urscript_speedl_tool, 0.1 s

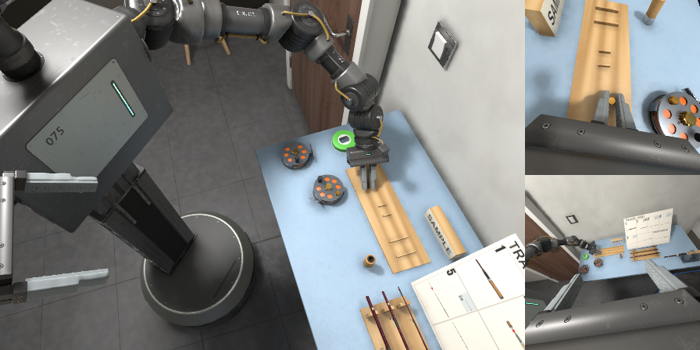R -234 369 148, 77 58 27, 32 1 -95, 110. L 232 975 499, 7 77 -64, -99 0 -11, 13. Base. Camera 999, -8 87 49, 100 9 0

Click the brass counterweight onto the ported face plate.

speedl(in_tool([0.000, 0.000, 0.000, 0.00, 0.00, 0.00]), a=5) # right
rq_move(0) # right
speedl(in_tool([0.011, 0.000, -0.014, 0.00, 0.00, 0.00]), a=5) # left
rq_move(255) # left
set_base([0.000, 0.000, 0.00])
